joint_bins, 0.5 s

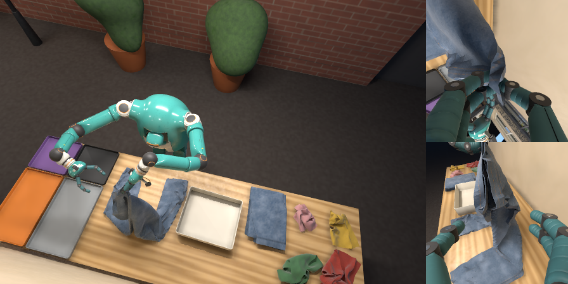R joints 73 63 -23 83 -63 75 -125, 552 -169 1234, 27 84 -47, 95 -30 0, 98, tips 0 -58 145, 12 57 147, -12 57 147. L joints 102 48 -42 87 -99 79 53, 575 26 1299, 58 -49 -65, 75 2 66, 0, tips 0 7 144, 12 -9 146, -12 -5 146. Torso joints 482. Base. Camera 836 486 2483, -48 -6 -87, -23 97 5

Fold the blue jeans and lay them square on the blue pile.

132 126 125 129 125 129 130 169 128 135 129 128 123 129 128 123 129 128 128 128 128 128 128 128 0 128 128 128 128 128 128 128 128 128 128 128 128 128
